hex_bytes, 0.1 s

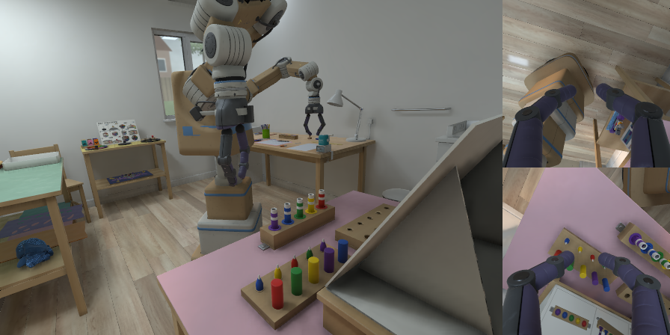R -37 136 476, 0 100 0, 35 0 94, 28, tips 0 -22 146, 0 22 146. L 314 167 1280, 0 100 0, 82 0 -58, 23, tips 0 20 146, 0 -20 147. Base. Camera 364, -2 25 97, 100 6 0

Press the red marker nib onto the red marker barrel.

800800800800800800C6A800800800800800800800800800800800800D0D8008008008008008007CC825882
